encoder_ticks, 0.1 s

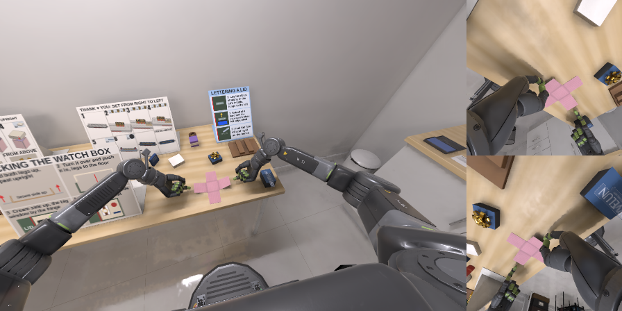R joints 47 41 -60 86 -88 65 -61, 473 -92 94, -1 97 -26, 0 -26 -97, 0, tips 33 78 95, 29 110 121, 5 41 64, -10 38 59, -22 37 55. L joints 44 41 -57 88 89 -66 120, 467 93 92, 1 -97 -26, 0 -26 97, 0, tips 33 -78 95, 29 -110 121, 5 -41 64, -10 -38 58, -22 -37 55. Torso joints 381. Base. Camera 71 -16 653, 67 -13 -73, -20 -98 0
2585,2510,1366,3024,1043,2793,1354,0,33,78,95,29,110,121,5,41,64,-10,38,59,-22,37,55,2554,2512,1398,3046,3064,1296,3418,0,33,-78,95,29,-110,121,5,-41,64,-10,-38,58,-22,-37,55,381,0,0,2048

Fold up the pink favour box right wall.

2585,2510,1366,3024,1043,2793,1354,0,33,79,95,29,109,121,5,40,64,-10,38,58,-22,37,54,2544,2526,1399,3083,3052,1308,3451,0,34,-78,95,29,-110,122,5,-40,64,-10,-38,58,-21,-37,55,381,0,0,2048
